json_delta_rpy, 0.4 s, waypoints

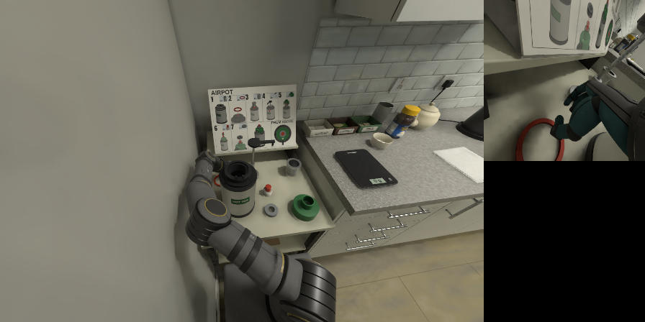R 601 145 826, 23 7 -97, 33 -94 1, 13, tips 14 21 91, 14 57 92, 5 37 62. Base. Camera 21 149 1480, 70 -9 -71, -13 -99 0

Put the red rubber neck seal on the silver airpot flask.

{"arm": {"position": {"x": -3.1, "y": -1.2, "z": -49.2}, "thumb": {"thumb_x": 0.0, "thumb_y": -0.4, "thumb_z": -0.1}, "index": {"index_x": -0.2, "index_y": 0.1, "index_z": 0.0}, "middle": {"middle_x": 0.0, "middle_y": 0.0, "middle_z": 0.1}}, "base": {"forward": 0.0, "left": 0.2, "turn_left": 0.0}}
